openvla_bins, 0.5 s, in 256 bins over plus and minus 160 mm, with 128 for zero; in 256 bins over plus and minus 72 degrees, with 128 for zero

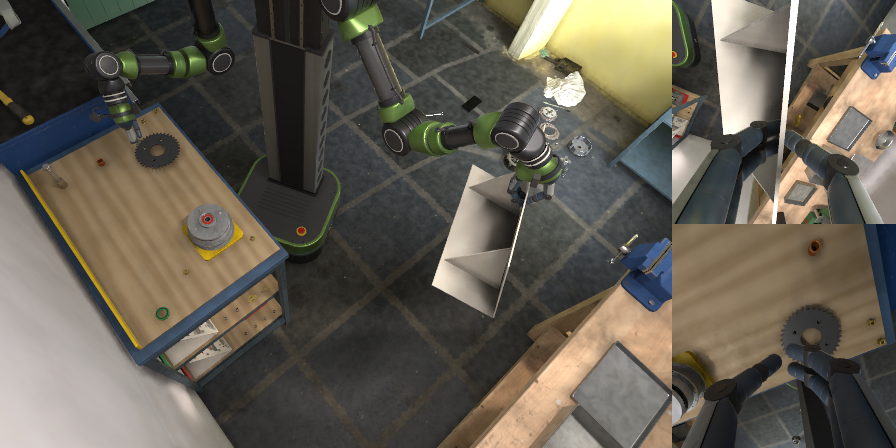R -621 -268 1360, -7 45 89, -36 -85 39, 4, tips 0 -11 146, 12 11 147, -12 11 147. L 455 -60 1051, 14 52 84, 91 27 -32, 0, tips 0 6 145, 12 -8 146, -12 -7 146. Base. Camera 2176, 7 -44 -89

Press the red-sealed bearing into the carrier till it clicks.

127 133 139 128 128 128 8 128 128 128 128 128 128 128 128 128 128 134 138 128 128 128 0 128 128 128 128 128 128 128 127 129 128 128 128
